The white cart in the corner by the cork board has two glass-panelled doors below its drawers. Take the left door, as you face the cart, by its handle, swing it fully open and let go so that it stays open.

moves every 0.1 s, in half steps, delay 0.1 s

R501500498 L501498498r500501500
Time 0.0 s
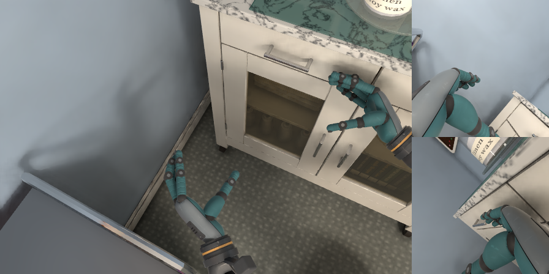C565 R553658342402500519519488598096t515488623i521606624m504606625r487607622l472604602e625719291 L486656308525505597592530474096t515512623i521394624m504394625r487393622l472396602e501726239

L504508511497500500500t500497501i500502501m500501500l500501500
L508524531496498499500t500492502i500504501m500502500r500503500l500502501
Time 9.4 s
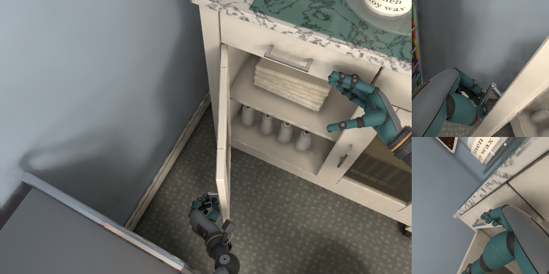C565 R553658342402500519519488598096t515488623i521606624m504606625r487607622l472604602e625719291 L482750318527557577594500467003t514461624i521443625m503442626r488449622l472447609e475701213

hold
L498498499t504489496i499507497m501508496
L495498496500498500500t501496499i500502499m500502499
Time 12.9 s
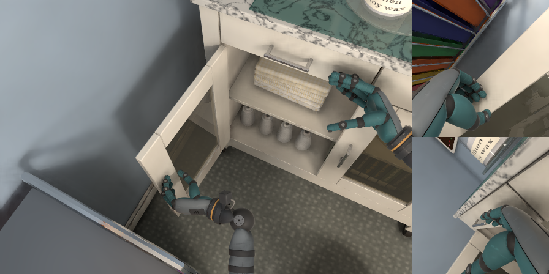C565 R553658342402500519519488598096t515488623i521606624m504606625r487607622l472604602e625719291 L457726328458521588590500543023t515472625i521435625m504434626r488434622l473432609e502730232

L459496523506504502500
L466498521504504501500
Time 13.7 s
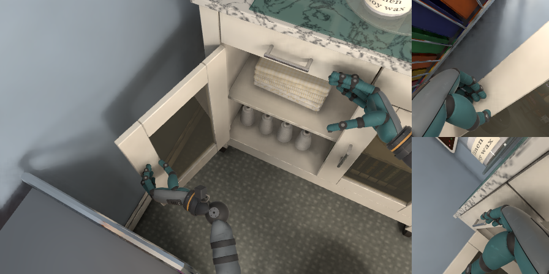C565 R553658342402500519519488598096t515488623i521606624m504606625r487607622l472604602e625719291 L445726336462514591592500539022t515472625i521437625m504434626r488434622l473432609e501727238

Li500496501
hold
L504498501t500502500i500492501m500498500r500498500l500498500
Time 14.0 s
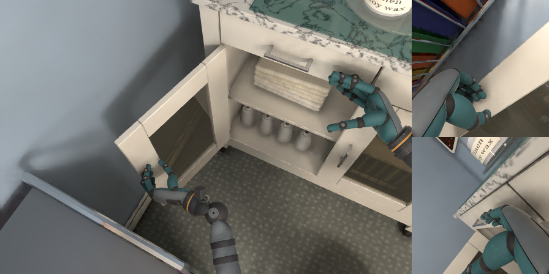C565 R553658342402500519519488598096t515488623i521606624m504606625r487607622l472604602e625719291 L445726336462514591592500539022t515472625i521437625m504434626r488434622l473432609e501727238

L519498493t500506500i500487501m500494500r500494500l500494500
L537498481t500502500i500491501m500498500r500498500l500498500
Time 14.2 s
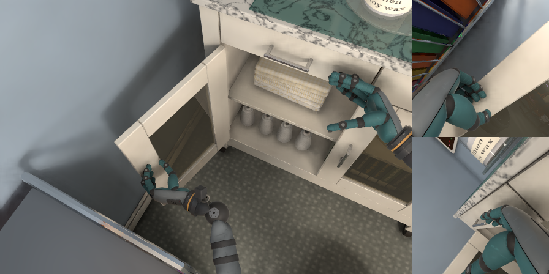C565 R553658342402500519519488598096t515488623i521606624m504606625r487607622l472604602e625719291 L446726336462514591592500538025t515473625i521434625m504433626r488433622l473431609e501727238

L556498471t500506500i500493500m500495500r500494500l500494500
L569498464t500502500i500501500m500498500r500498500l500498500
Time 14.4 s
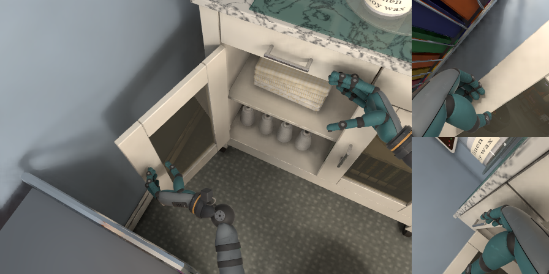C565 R553658342402500519519488598096t515488623i521606624m504606625r487607622l472604602e625719291 L450726333462514591592500538033t515476625i521427626m504430626r488430622l472428609e502729236

L576498460t500508500i500496500m500493500r500492500l500493500
L579500459t500502500i500501500m500498500r500498500l500498500
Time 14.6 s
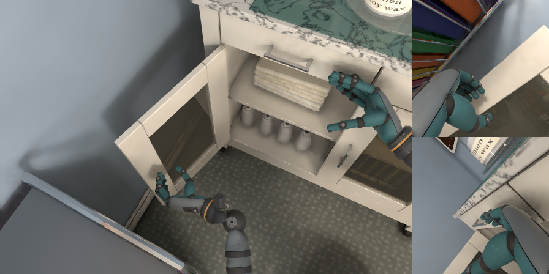C565 R553658342402500519519488598096t515488623i521606624m504606625r487607622l472604602e625719291 L458726329462514591592500538037t515478625i521426626m504428626r488427622l472425610e505732232

L573500463t500507500i500495500m500494500r500494500l500494500e525520471
L561500468t500501500i500499500m500499500r500499500l500499500e519514474
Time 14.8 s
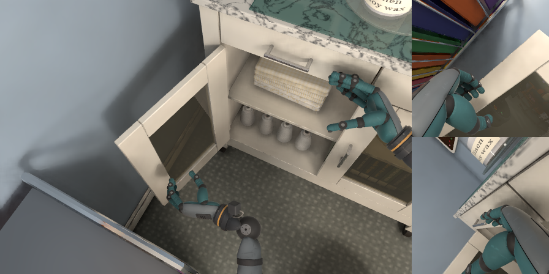C565 R553658342402500519519488598096t515488623i521606624m504606625r487607622l472604602e625719291 L466726325462514591592500538042t515481625i521425626m504425626r488424622l472422610e508735228

L548498475t500507500i500494500m500494500r500494500l500494500
L535498483t500510500i500490500m500490500r500490500l500490499
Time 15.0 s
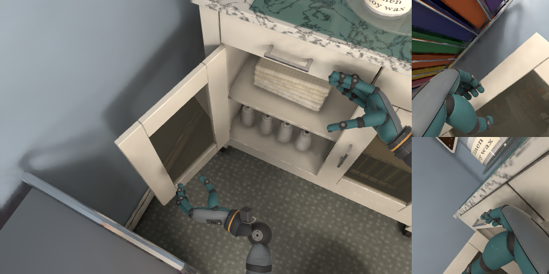C565 R553658342402500519519488598096t515488623i521606624m504606625r487607622l472604602e625719291 L472726322462514591592500538046t515484625i521423626m504423626r488422622l472420610e510736225

L519500490t500515500i500485500m500485500r500485500l501489498
Lt500517500i500483500m500483500r500484500l501488497
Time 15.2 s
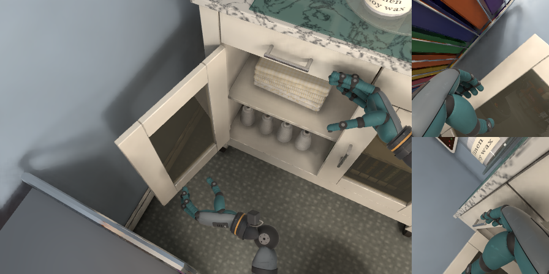C565 R553658342402500519519488598096t515488623i521606624m504606625r487607622l472604602e625719291 L476726320462514591592500538060t515490625i521416626m504416626r488415622l472413609e512737223

Lt500518499i500486500m500482500r500483500l500488495
Lt500514498i500490499m500486499r500489500l499490496
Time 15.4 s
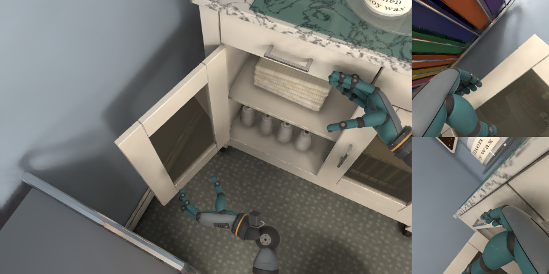C565 R553658342402500519519488598096t515488623i521606624m504606625r487607622l472604602e625719291 L476726320462514591592500538083t515502625i521404626m504405626r488404622l473406607e512737223

Li500493498r500492499l499492496
hold
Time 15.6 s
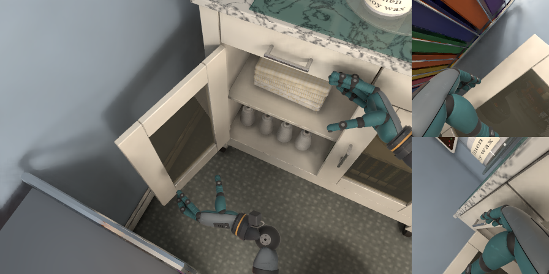C565 R553658342402500519519488598096t515488623i521606624m504606625r487607622l472604602e625719291 L476726320462514591592500538096t515511623i521398625m504395625r488396622l472399604e512737223

L503498500
Lr500499500
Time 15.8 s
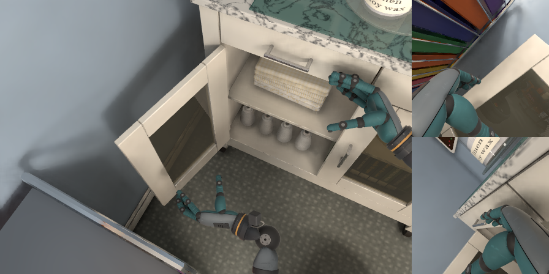C565 R553658342402500519519488598096t515488623i521606624m504606625r487607622l472604602e625719291 L476726320462514591592500538096t515512623i521398625m504394625r488394621l472397603e512737223

hold
hold
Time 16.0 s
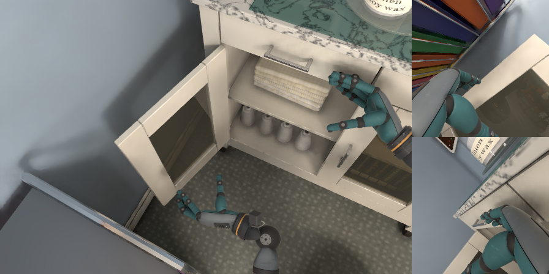C565 R553658342402500519519488598096t515488623i521606624m504606625r487607622l472604602e625719291 L476726320462514591592500538096t515513623i521398625m504394625r488393621l472397603e512737223

hold
hold
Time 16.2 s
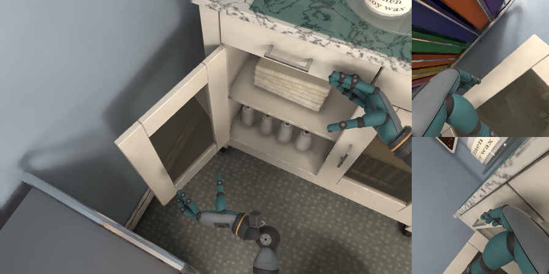C565 R553658342402500519519488598096t515488623i521606624m504606625r487607622l472604602e625719291 L476726320462514591592500538096t515513623i521398625m504394625r488393621l472397603e512737223

hold
hold
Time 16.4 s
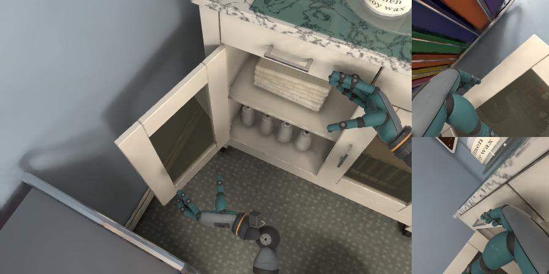C565 R553658342402500519519488598096t515488623i521606624m504606625r487607622l472604602e625719291 L476726320462514591592500538096t515513623i521398625m504394625r488393621l472397603e513737223

hold
hold
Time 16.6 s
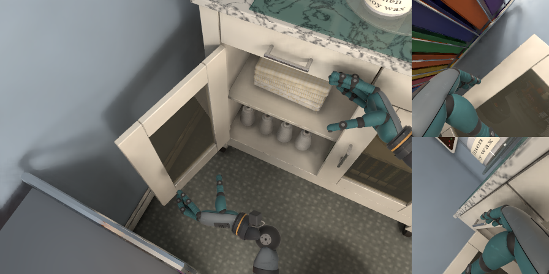C565 R553658342402500519519488598096t515488623i521606624m504606625r487607622l472604602e625719291 L476726320462514591592500538096t515513623i521398625m504394625r488393621l472397603e513737223

done
